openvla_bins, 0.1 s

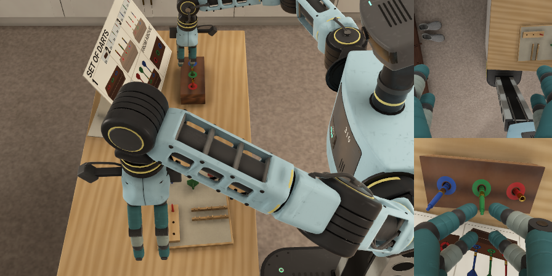R -68 -252 1590, -7 64 77, 11 77 -63, 11, tips 18 -14 131, 19 14 131, -19 14 131, -19 -14 131. L -84 116 769, 1 63 77, -3 -77 63, 112, tips 19 66 131, 19 -66 131, -19 -66 131, -19 66 131. Base. Camera 1194, -1 -63 -78

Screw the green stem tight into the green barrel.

130 130 127 127 101 95 26 128 128 128 128 128 128 128 128 128 128 128 128 128 128 128 128 128 128 255 128 128 128 128 128 128 128 128 128 128 128 128 128 128 128
